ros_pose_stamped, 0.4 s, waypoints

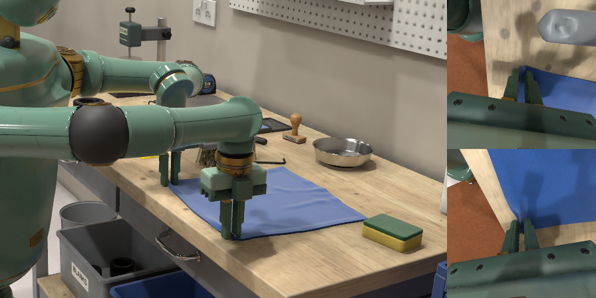R 564 -45 915, 1 1 -100, 78 62 1, 10. L 382 173 914, 1 1 -100, 78 63 1, 12. Camera 785 -1236 1459, -19 93 -31, 97 22 5
right_pose: {position: {x: 0.5645, y: -0.0448, z: 0.9148}, orientation: {x: 0.434, y: 0.901, z: 0.006, w: 0.003}}
right_gripper: {position: 0.0103}
left_pose: {position: {x: 0.3822, y: 0.1727, z: 0.9144}, orientation: {x: 0.432, y: 0.902, z: 0.004, w: 0.003}}
left_gripper: {position: 0.0117}

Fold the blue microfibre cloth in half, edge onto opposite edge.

right_pose: {position: {x: 0.5641, y: -0.0455, z: 0.9102}, orientation: {x: 0.434, y: 0.901, z: 0.002, w: 0.000}}
right_gripper: {position: 0.0053}
left_pose: {position: {x: 0.3805, y: 0.1723, z: 0.9080}, orientation: {x: 0.432, y: 0.902, z: -0.004, w: -0.001}}
left_gripper: {position: 0.0054}
